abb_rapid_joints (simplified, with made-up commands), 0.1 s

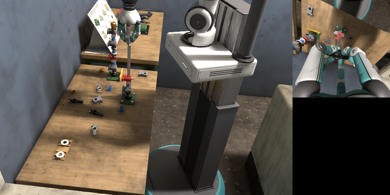R joints 36 -3 140 0 43 -71, 322 -187 374, 0 0 -100, 81 58 0, 31, tips 0 -27 146, 13 -5 146, 16 22 146, -9 12 147, -27 -9 146. Torso joints 852. Base. Camera 618 1004 937, -26 -76 -60, -96 28 6
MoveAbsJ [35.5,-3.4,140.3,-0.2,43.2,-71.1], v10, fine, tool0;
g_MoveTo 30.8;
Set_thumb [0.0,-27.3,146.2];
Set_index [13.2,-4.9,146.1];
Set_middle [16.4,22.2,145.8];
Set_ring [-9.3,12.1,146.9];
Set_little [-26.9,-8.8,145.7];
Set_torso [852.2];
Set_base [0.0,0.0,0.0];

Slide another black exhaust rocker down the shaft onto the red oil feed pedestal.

MoveAbsJ [35.7,-3.4,140.6,-0.2,42.9,-77.8], v20, fine, tool0;
g_MoveTo 15.3;
Set_thumb [0.0,-22.3,144.2];
Set_index [8.2,-1.9,143.1];
Set_middle [12.4,18.2,143.8];
Set_ring [-3.3,4.1,141.9];
Set_little [-19.9,-8.8,143.7];
